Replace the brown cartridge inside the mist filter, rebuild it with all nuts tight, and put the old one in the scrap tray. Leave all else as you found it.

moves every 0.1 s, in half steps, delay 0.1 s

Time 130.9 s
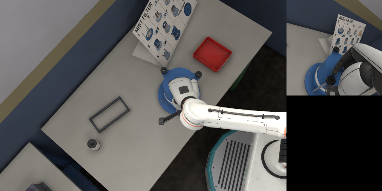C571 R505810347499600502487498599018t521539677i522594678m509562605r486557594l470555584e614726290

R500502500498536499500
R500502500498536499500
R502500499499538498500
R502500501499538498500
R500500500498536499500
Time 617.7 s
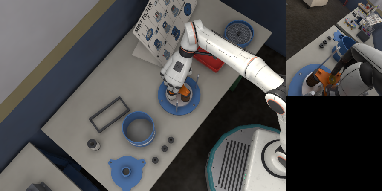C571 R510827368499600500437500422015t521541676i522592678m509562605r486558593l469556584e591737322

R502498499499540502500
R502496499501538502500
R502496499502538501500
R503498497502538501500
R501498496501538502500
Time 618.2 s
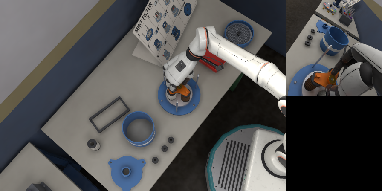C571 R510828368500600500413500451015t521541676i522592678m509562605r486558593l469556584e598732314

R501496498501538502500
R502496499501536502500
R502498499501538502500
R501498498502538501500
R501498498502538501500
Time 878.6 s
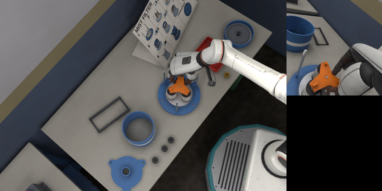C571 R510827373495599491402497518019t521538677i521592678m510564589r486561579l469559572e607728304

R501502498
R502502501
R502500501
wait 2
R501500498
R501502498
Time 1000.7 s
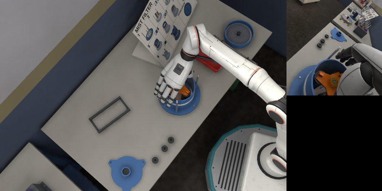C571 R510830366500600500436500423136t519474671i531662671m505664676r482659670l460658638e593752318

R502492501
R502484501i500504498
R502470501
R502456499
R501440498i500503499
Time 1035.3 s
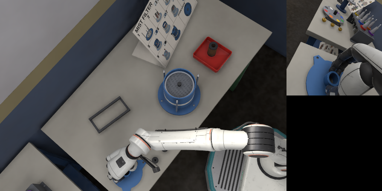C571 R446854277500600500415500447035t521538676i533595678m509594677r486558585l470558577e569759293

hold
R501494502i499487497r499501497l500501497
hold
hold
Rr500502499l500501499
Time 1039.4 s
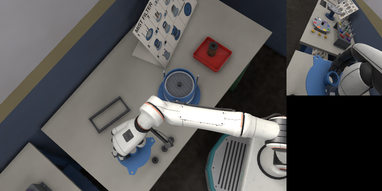C571 R461806298499600500413499451035t521538676i534595678m509594678r485561579l469560572e589749296

R542464556501504498500
R543472559501504498500
R543482559
R543490559501502498500
R544494561501504498500
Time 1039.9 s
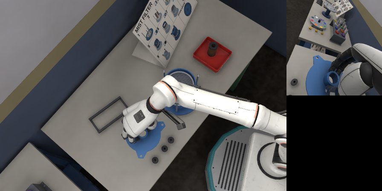C571 R472799314499600500411499454035t521538676i534595678m509594678r485561579l469560572e596747298

R547496560501504498500
R547498560501504498500
R546498562501504498500
R546498562501504498500
R547498560501504498500
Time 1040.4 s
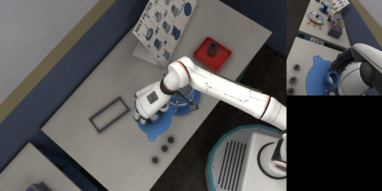C571 R484799331499600500409499458035t521538676i534595678m509594678r485561579l469560572e601746299

R545498559
R542498563501504498500
R542498563501504498500
R544498563501504498500t504524493i497486496
R544498563
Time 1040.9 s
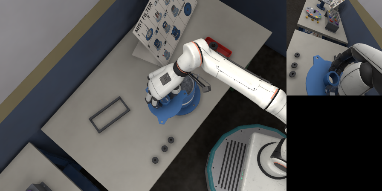C571 R495799348500600499408499461035t521538676i534595678m509594678r485561579l469560572e604745302

R544498561501502498500
R546498557
R546498555
R538506547
R528516538
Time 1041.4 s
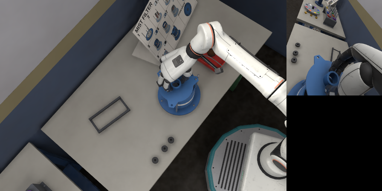C571 R507799364499600499407499463035t522538676i533595678m509593678r485561579l469560572e604746306

R517526522
R507526506
R502520499
R501510498
R501502498t501524494
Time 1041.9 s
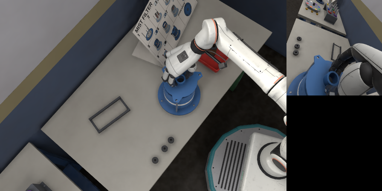C571 R510806368500600499407500463035t522538676i533595678m509593678r485561579l469560572e604746307

hold
hold
hold
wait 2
R502498499
R501500498
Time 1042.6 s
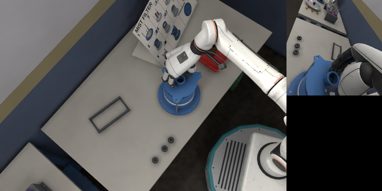C571 R510807368500600500407500463035t522538677i533595678m509593678r485561579l469560572e604746307

hold
hold
hold
R502496499500498500500
R502496499500496500500
R501496498500496500500
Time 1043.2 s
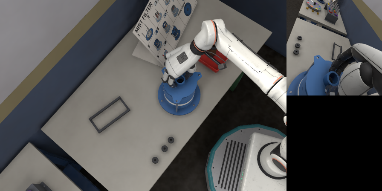C571 R510807368500600500408500461035t522538677i533595678m509593678r485561579l469560572e603746307

R500496500500496500500
hold
R502498499
hold
hold
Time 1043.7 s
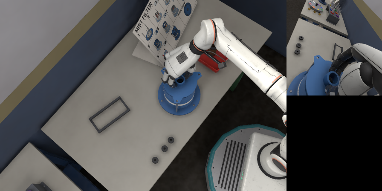C571 R510807368501600500409500460035t522538677i533595678m509593678r485561579l469560572e603747308

hold
hold
R502498501
hold
R500500500
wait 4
Rt501524493i499486496
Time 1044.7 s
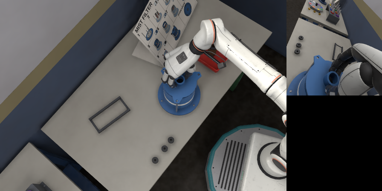C571 R510807368501600500409500460035t522538677i533595678m509593678r485561579l469560572e603747308

R502498499
R502500499
R502502499
R502502499
R502504499
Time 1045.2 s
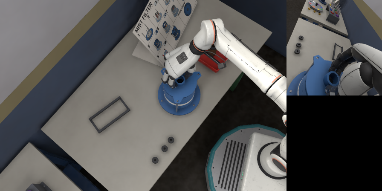C571 R510808368500600500409500460035t521538676i534594678m509593678r485561579l469560572e603747308

R502504499
R501496498
hold
hold
hold
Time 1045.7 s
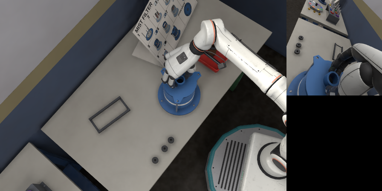C571 R510808368500600500409500460035t521538676i534594678m509593677r485561579l469560572e603747308

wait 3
R502496501500502500500
hold
R501498502502502501500
hold
hold
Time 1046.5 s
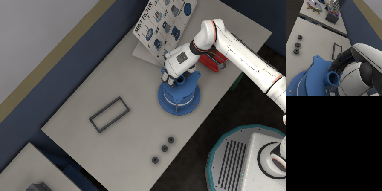C571 R509808369500600500408500461035t521538676i534594678m509593678r485561579l469560572e603747307

hold
Rt503525493m499491497
R501498498
R501500498
R502502499
R502502499
R502502499
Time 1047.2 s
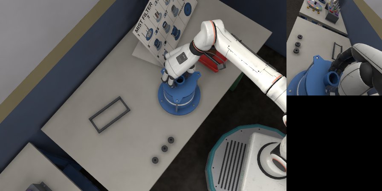C571 R509809369500600500408500461035t521538676i534594678m509593678r485561579l469560572e603747307

hold
R502500499
R502502501
R502502501
R502502499
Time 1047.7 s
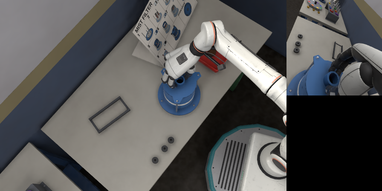C571 R510810369500600500408500461035t521538676i534594678m509593678r485561579l469560572e603747307

R502502499
R501502498
R501502498
R501502498
R502502499
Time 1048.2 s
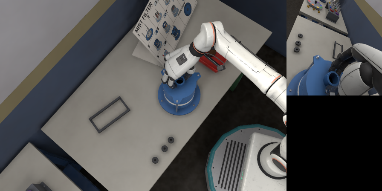C571 R509812369500600500408500461035t521538676i534594678m509593678r485561579l469560572e603747307

R502502499
R502502499
R502504499t504525493i497486496
R502498499
hold
hold
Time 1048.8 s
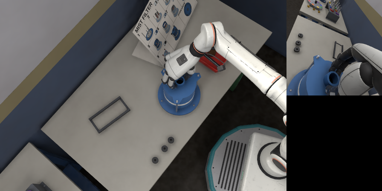C571 R510812369500600500408500461035t521538676i533594678m509593678r485561579l469560572e603747307

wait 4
R501498498
hold
R501500498
hold
hold
R501502498
hold
hold
R502502501t502513497i499493498m500495498
R502500501t500501500i500499500m500499500
Rt500499500i500501500m500501500
Rt500498500i500501500m500502500
Rt500498500i500502500m500502500
Rt500498500i500503500m500503500
Rt500493500i500509500m500509500r500498505l501497503
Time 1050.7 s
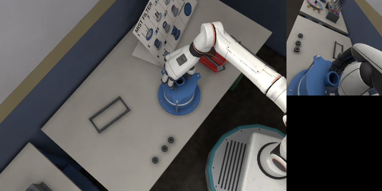C571 R510812369500600500408500461041t521535677i533598678m509596678r485561579l469560572e603747307

Rt501491500i500510500m500511500l500498503
Rr500497510l500498506
Rr500499506l501499504
R501494498r500500505l502497505
R502488499r500500503l502498504
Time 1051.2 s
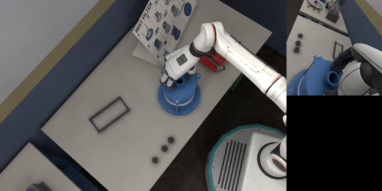C571 R509812369500600500408500461060t521526677i533607678m509607678r486558589l469556579e603747307

R502476499r500500503l501498504
R505462497l500500503
R503448490r500499502
R498440479l500501502
R492454456
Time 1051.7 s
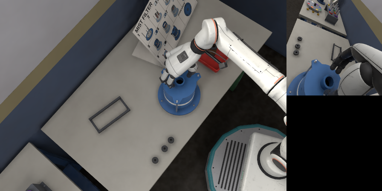C571 R510801367500600500408500461061t521525677i533607678m509607678r486557593l470555584e604746306

R487482431r500500501
R483500418
R481508415500498500500
R481510415
R480510413498498501500
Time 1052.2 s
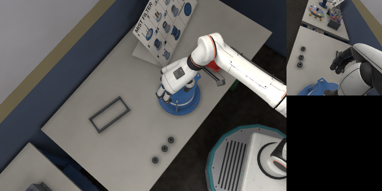C571 R505800345501600501408501460061t522525677i533607678m509607678r486557594l470555585e610744296

R482508413498496501500
R486508414
R485510416499498502500
R483518418499498502500
R486534427
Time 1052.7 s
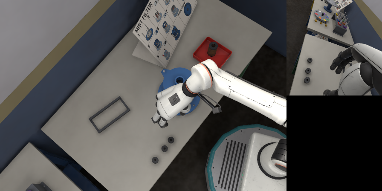C571 R500804322501600501409501458061t522525677i533607678m509607678r486557594l470555585e617743290

R490554441498496501500
R495568461
R496578480
R500582494499498502500
R500586500
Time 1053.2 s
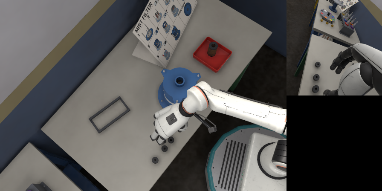C571 R498823312501600500410501456061t522525677i533607678m509607678r486557594l470555585e617743289

R501586502499498502500
R503578505499498502500
R503566505
R501554502
R502540499
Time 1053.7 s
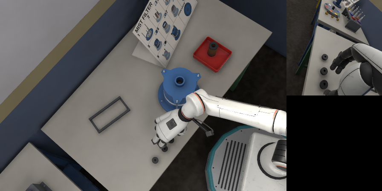C571 R498843312501600500411501455061t522525677i533607678m509607678r486557594l470555585e612744292

R502524499
R502510501
hold
hold
hold
hold
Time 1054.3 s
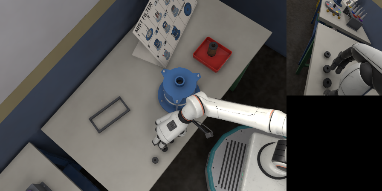C571 R498846312500600500411500455061t522525677i533607678m509607678r486557594l470555585e611744292

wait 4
Rt500495501i499507502m500493496
Rt499482502i495521502m498470479
Rt499468501i493533500m499461456
Rt500466498i492531497m501466438
Rt501477496i493519496m502483456
Ri495508497m501498478
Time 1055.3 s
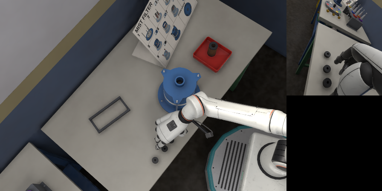C571 R498846312500600500411500455095t521488676i524646677m509562615r486557594l470555585e611744292

Rm500499492
Rm500500494
hold
hold
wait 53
R501502502500502500500t500508502i500490502
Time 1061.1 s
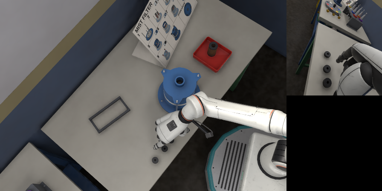C571 R498846312500600500411500455099t522485675i522649676m509562605r486557594l470555585e611744292

R501504502500504500500t500514502i500485502
R500504500500504500500t500516501i500483501
R500504500500504500500t500512500i500487500
R502504501500506500500t500509499i500488500
R502504501499506502500t500511500i500487500
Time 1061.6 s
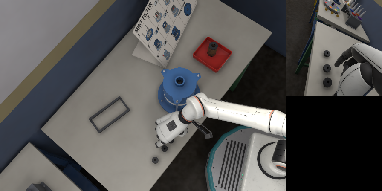C571 R498848312501600500409501459069t522504677i522626678m509562605r486557594l470555585e611744292

R502504501499504502500t500513500i500487500
R502506501500504500500t500513500i500488500
R501506502500506500500t500511500i500488500
R501504502500506500500t500510500i500488500
R502502501500504500500t500510500i500488500
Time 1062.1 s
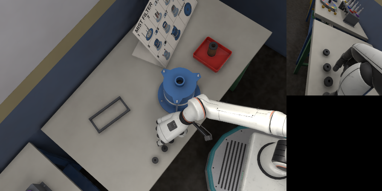C571 R498850312500600499407500463041t522522677i522606678m509562605r486557594l470555585e612744292

R500504500502504501500t500510500i500496500
R500506500t500510500i500495500
R502508501t500499500i500498500
R502510501t500504499i500491499m500500498r500500498l501500498
R502510501t499503500i499498500m500500501r500499500l501500500
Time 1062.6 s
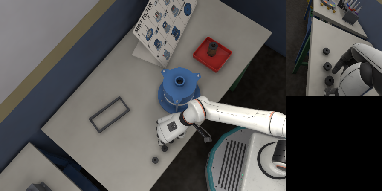C571 R498852312500600500406500465028t522530677i522598678m509562605r486557594l470555584e612744292

R502508501t500506499i500497499m500501500r500500499l500500499
R502510501t501511498i501491498m500500497r500501497l500501497
R502510501t500501500i500501500m500500501r500500501l500500501
R502508501t500503500i500497500m500499500r500500501l500500501
R500504500t499496501i499506501m500500503
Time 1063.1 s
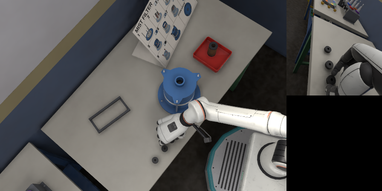C571 R498855312500600500406500465018t522538676i522594677m509561605r486557593l470555584e610744292

Rr500500501l500500501
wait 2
Rt500502500i499499500
R502498501t500504500i499497500
hold
Rt500503500i500496500
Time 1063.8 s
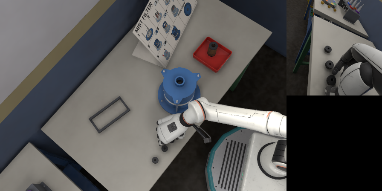C571 R498855312500600500406500465018t521539676i521595678m509561606r486557594l470555585e610744292

Rt500503500i500496500
Ri500496500
Rt499503500i500496500
Rt500503500i501496500
Rt500498500i500499500
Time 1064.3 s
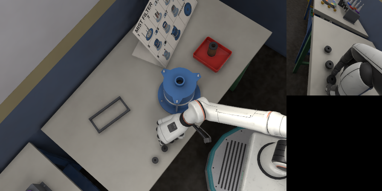C571 R498855312500600500406500465012t521542676i522591678m509561606r486557594l470555585e610744292

Rt501504499i501494498m500500498r500500498l501500499
Rt501511497i501488496m500500495r500500496l501500496
Rt501517495i502484495r500500496
Ri502486496m500500495r500500496l501501496
Rt501516496m500500495r500500496l501501496
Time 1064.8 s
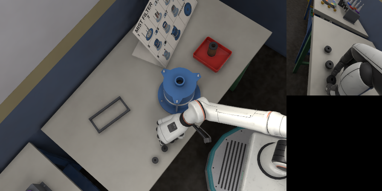C571 R498855312500600500406500465010t522543676i522588677m509562601r486557590l470556581e610744292

R502494501r500500496
R500488500m500500496r500501496l500501497
R500476500m500500496r500501496l500501497
R502468501
R504458501i502485496m500500496r500501496l500501497
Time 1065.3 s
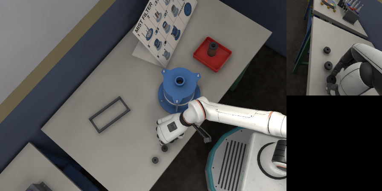C571 R498851312500600500406500465010t522544676i522589678m510562594r486558584l470557576e612743292

R502446501
R502434501m500501497l500501498
R502428501m500502498r499502498l500501498
R500424500
R500422500
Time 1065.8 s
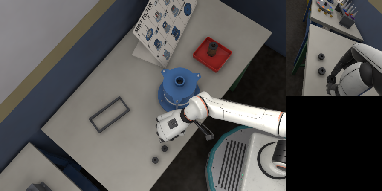C571 R498835313500600500406500465010t522544676i522589678m510563590r486559580l469559573e618743289

R498424499m499500499r500502499
R498426499
R501426502
R504426507
R509430519
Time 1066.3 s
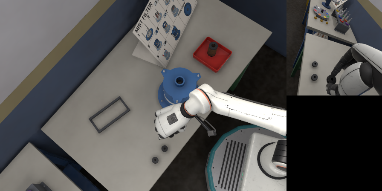C571 R498814313500600500406500465011t522544676i522589678m509564589r486561579l469559572e621743288

R511438534498502499500
R512456550
R515476561
R517490570
R518498574
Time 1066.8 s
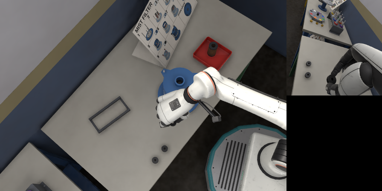C571 R501802325499600499406499466011t522544676i522589678m509564589r486561579l469559572e618743289

R518502574
R516500572
R516504565
R514510552
R507520531
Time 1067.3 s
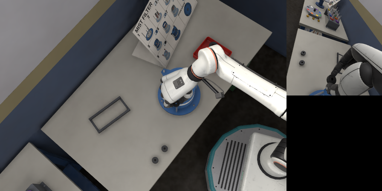C571 R505803344499600499406499466011t522544676i522589678m509564589r486561579l469559572e612744294

R503526511
R502524501
R501514498
hold
R502500501
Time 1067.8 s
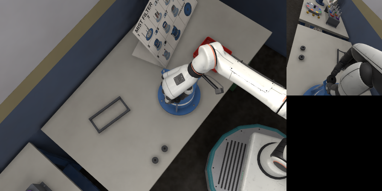C571 R506808347500600499406500466011t522544676i522589678m509564589r486561579l469559572e611744295

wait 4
R502498501
R502500501
R502502501
R502504501
hold
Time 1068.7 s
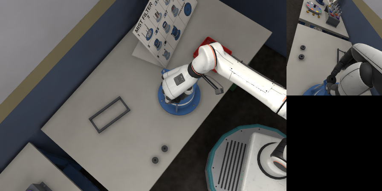C571 R506809347500600500406500466011t522544676i522589678m509564589r486561579l469559572e611744295

R502502499
R502504499
R500504500
R500504500
R502506499
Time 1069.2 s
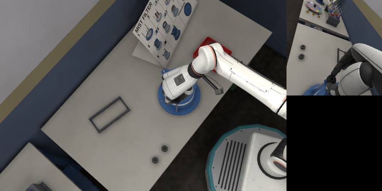C571 R506810347500600500406500466010t522545676i522589678m509564589r486561579l469559572e611744295

hold
R502502501
R502502501
R502504501
R502504501
